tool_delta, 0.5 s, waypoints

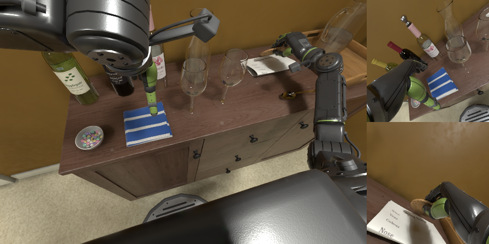R 387 384 624, -20 71 68, -20 -71 68, 2, tips 15 38 123, 20 55 125, 5 55 124, -12 55 121, -27 53 109. L -79 263 259, 0 100 0, 28 0 -96, 96, tips 15 12 123, 21 -106 124, 4 -106 125, -13 -107 122, -28 -104 102. Camera 473, 0 83 55, 100 0 0

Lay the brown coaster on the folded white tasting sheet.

R498476517500499500502t500498500i500502500m500502500r500502500l500502500 L500500500500500500500
